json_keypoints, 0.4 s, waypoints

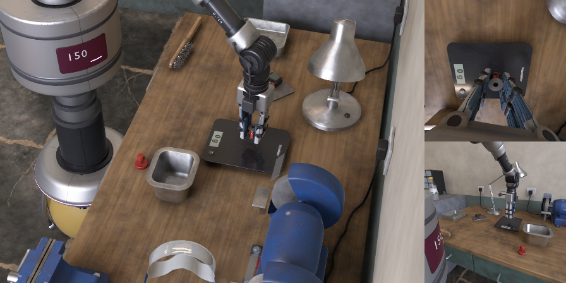R 579 298 75, 0 0 -100, 85 53 0, 27. Camera 1674 -479 1389, -60 36 -71, 51 86 0
{"arm": {"points": [579.2, 297.7, 195.1, 558.7, 285.1, 75.2, 598.8, 310.3, 75.0]}}

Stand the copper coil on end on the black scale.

{"arm": {"points": [583.2, 297.7, 192.5, 567.4, 287.7, 72.4, 599.8, 308.1, 72.6]}}
